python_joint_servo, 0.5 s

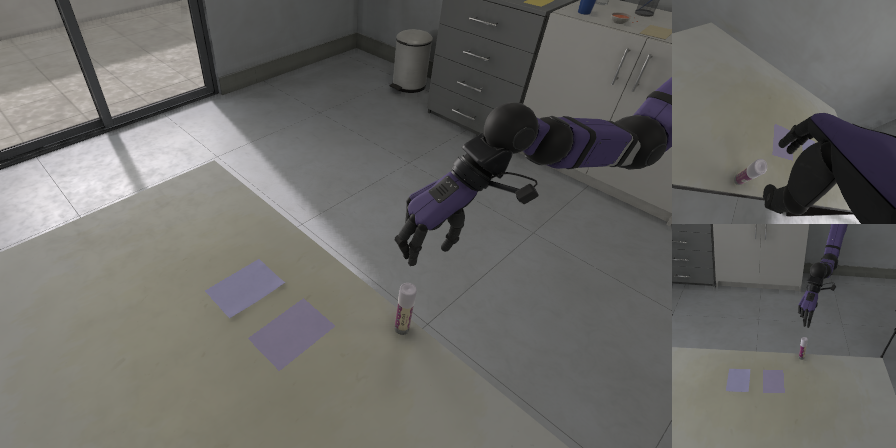R joints 48 49 65 11 -76 -9, 485 -554 216, 0 -2 -100, 62 -78 2, 55, tips 15 13 122, 24 82 123, 6 82 123, -9 31 78, -19 32 70. Torso joints 240. Base. Camera 1056 -554 771, -71 -20 -67, -28 96 0
arm.servo_j([0.838, 0.859, 1.136, 0.200, -1.330, -0.152])
arm.gripper.move(0.055)
arm.move_thumb(0.015, 0.013, 0.122)
arm.move_index(0.024, 0.082, 0.123)
arm.move_middle(0.006, 0.082, 0.123)
arm.move_ring(-0.009, 0.031, 0.078)
arm.move_little(-0.019, 0.032, 0.070)
torso.move(0.240)
base.move(0.000, 0.000, 0.000)

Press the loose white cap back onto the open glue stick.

arm.servo_j([0.834, 0.861, 1.150, 0.231, -1.349, -0.181])
arm.move_thumb(0.015, 0.012, 0.122)
arm.move_index(0.024, 0.083, 0.123)
arm.move_little(-0.018, 0.032, 0.071)
